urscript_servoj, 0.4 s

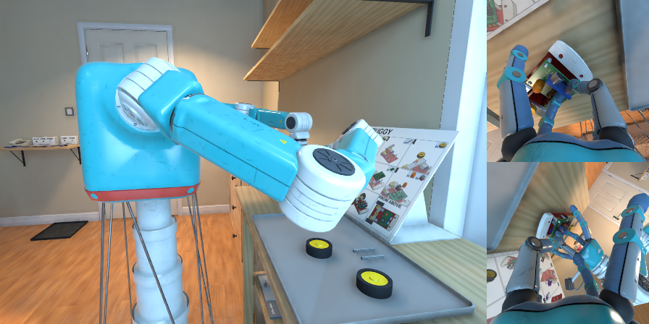R joints 46 46 -39 96 111 -66 -42, 454 -102 947, -10 84 -53, 22 53 82, 27, tips 0 -20 123, 94 0 111, 0 21 123, -95 0 110. L joints 84 19 -76 76 -96 84 -5, 475 4 879, 1 -1 -100, 22 -98 1, 11, tips 0 11 122, 75 0 122, 0 -13 123, -75 0 122. Torso joints 430. Base. Camera 63 -761 1111, 27 95 -17, 96 -27 -1
servoj([0.7992, 0.8086, -0.6720, 1.6794, 1.9340, -1.1521, -0.7267]) # right
rq_move(199) # right
set_thumb([0.000, -0.020, 0.123]) # right
set_index([0.094, 0.000, 0.111]) # right
set_middle([0.000, 0.021, 0.123]) # right
set_ring([-0.095, 0.000, 0.110]) # right
servoj([1.4605, 0.3361, -1.3312, 1.3195, -1.6813, 1.4659, -0.0867]) # left
rq_move(234) # left
set_thumb([0.000, 0.011, 0.122]) # left
set_index([0.075, 0.000, 0.122]) # left
set_middle([0.000, -0.013, 0.123]) # left
set_ring([-0.075, 0.000, 0.122]) # left
set_torso([0.430])
set_base([0.000, 0.000, 0.0000])

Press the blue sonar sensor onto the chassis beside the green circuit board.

servoj([0.7994, 0.8073, -0.6725, 1.6768, 1.9338, -1.1525, -0.7285]) # right
rq_move(200) # right
set_thumb([0.000, -0.019, 0.123]) # right
set_index([0.097, 0.000, 0.107]) # right
set_ring([-0.097, 0.000, 0.108]) # right
servoj([1.4522, 0.3318, -1.3370, 1.3114, -1.6873, 1.4575, -0.0914]) # left
rq_move(255) # left
set_thumb([0.000, -0.011, 0.107]) # left
set_middle([0.000, 0.018, 0.100]) # left
set_ring([-0.076, 0.000, 0.122]) # left
set_base([0.000, 0.000, 0.0004])
